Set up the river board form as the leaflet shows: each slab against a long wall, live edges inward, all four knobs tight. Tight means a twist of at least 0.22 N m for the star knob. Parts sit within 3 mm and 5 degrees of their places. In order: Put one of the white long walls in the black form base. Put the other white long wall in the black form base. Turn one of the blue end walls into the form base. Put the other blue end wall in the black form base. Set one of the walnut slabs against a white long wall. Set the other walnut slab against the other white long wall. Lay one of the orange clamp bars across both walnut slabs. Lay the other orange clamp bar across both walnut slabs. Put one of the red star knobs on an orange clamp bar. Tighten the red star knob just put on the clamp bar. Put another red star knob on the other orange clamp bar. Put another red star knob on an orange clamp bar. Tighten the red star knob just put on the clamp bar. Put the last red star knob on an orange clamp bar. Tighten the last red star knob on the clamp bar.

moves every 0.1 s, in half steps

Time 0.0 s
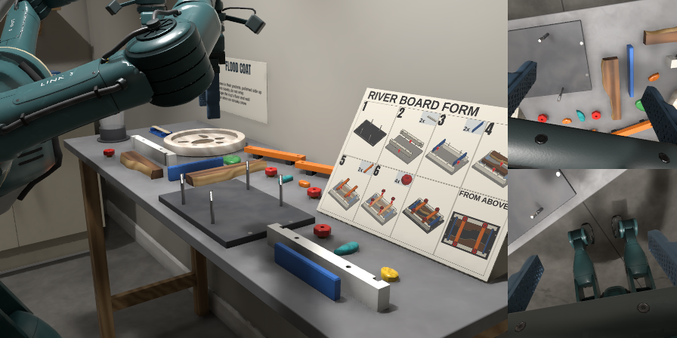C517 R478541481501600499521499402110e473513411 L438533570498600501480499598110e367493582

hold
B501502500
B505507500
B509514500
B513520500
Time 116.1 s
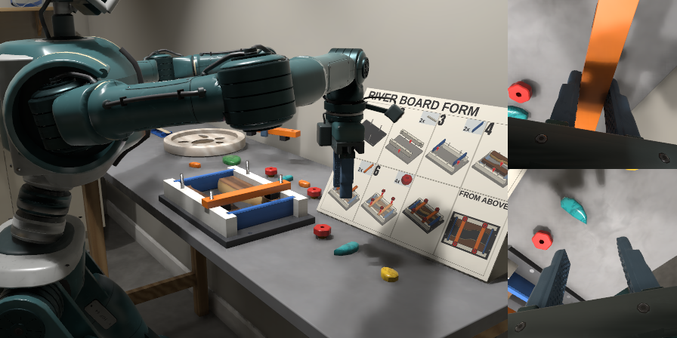C517 R536579479500600499505499400050e498523414 L504587637500600502560499580024e431541632

L476470442499482502500
L477480438498474501500
L479488435500468500500
L476490434500466500500
L474492432498466501500e488494503
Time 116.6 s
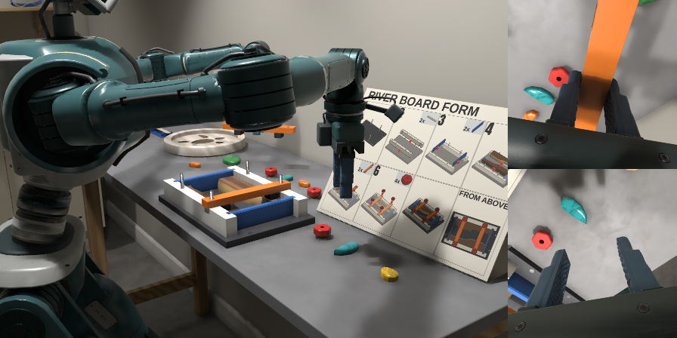C517 R536579479500600499505499400050e498523414 L497583619499600502536498593024e426540634

L474492434498466501500
L476492434498466501500
L476494434499466502500
L478494433501466502500
L478494433500466500500
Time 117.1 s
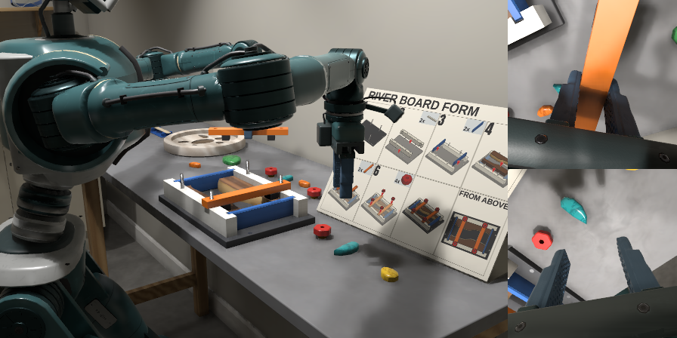C517 R536579479500600499505499400050e498523414 L490581600498600502504499600024e426539634

L476492434500466500500
L472492435498466501500e514494496
L472496433498466501500
L474498434500466500500
L476498434500466500500
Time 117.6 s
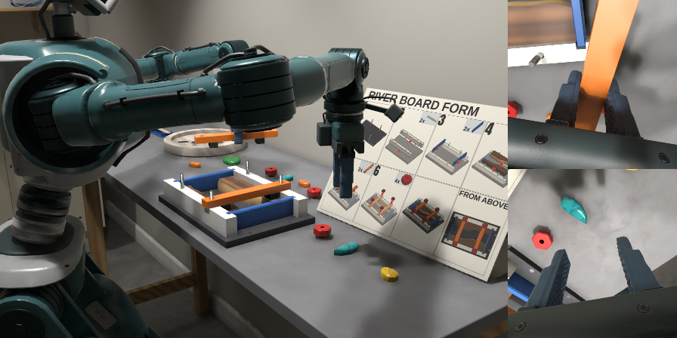C517 R536578479501600499505499400050e498523414 L483580582498600501472499596024e430539633

L474498434498466501500
L474498434498468501500
L474500434500470500500
L473502437500478500500e539496483
L474504441500486500500
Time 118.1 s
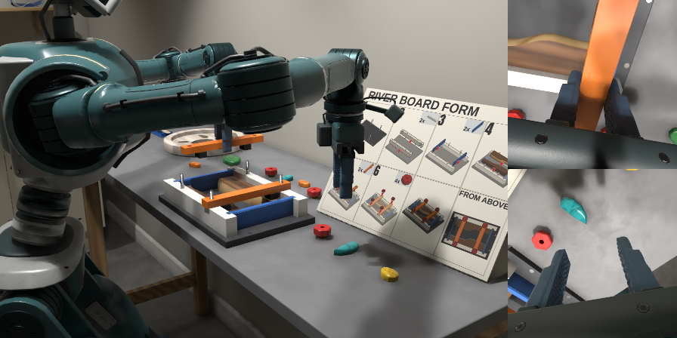C517 R536579479500600499505499400050e498524414 L476580563498600501448499586024e440539629

L476508448
L480518458498498501500
L487528474
L495530489
L499524496
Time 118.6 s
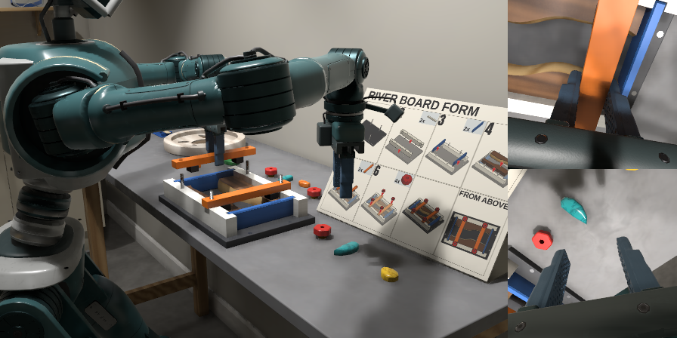C517 R536578479501600499505499400050e498524414 L472586556498600500446499584024e446542625

L500514500
L500506500
L500502500
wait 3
L500500500
L501502498
